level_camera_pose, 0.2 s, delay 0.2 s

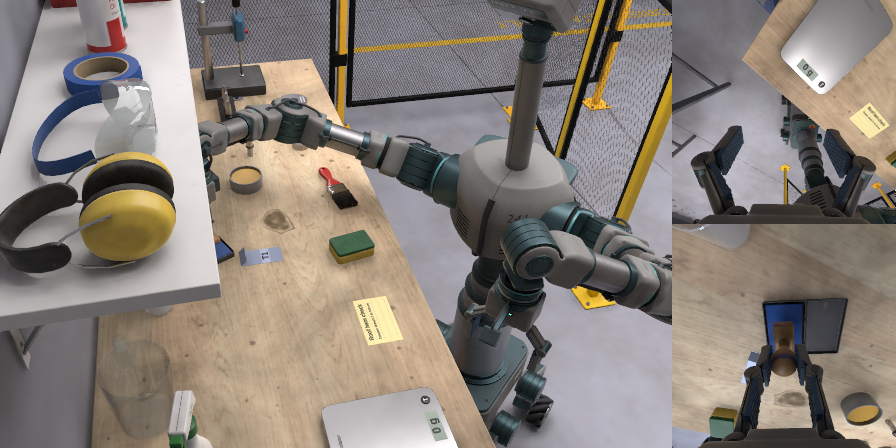R -280 930 1100, 0 100 0, -62 1 78, 28. L 283 805 659, 0 100 0, -79 0 61, 96. Camera 1025, 1 64 77, 100 -2 0
R430732525500600500438501578028 L571701415500600500421500561096

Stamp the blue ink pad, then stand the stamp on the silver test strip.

R437727526500600500447500585020
